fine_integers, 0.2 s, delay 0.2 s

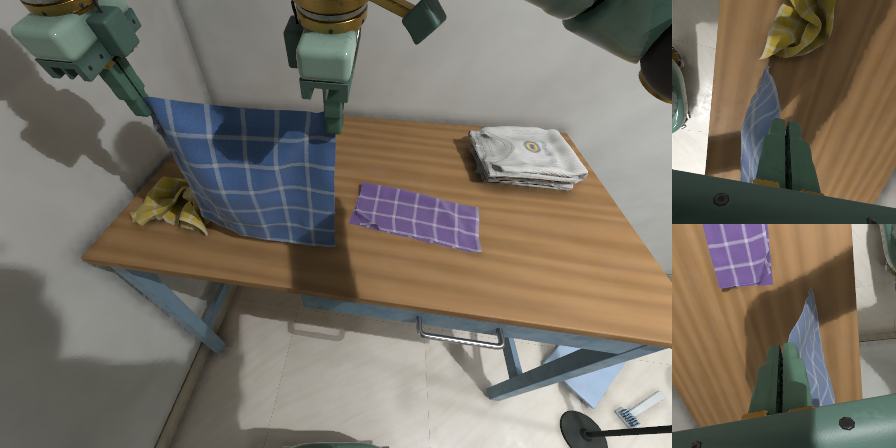R 511 1 1097, 21 -1 -98, -97 15 -21, 2. L 551 271 1100, 21 0 -98, 97 -15 21, 2. Base. Head 0 50. Camera 179 0 1285, 64 0 -77, 0 -100 0
51126,131,109696,-19410,22648,-2230,179,55057,27148,110034,22697,19542,2370,174,0,0,0,-13,8738

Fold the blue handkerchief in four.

51315,54,108150,-19302,22353,-2394,0,55340,27025,108508,22550,19259,2785,0,-10,-2,0,-11,8737
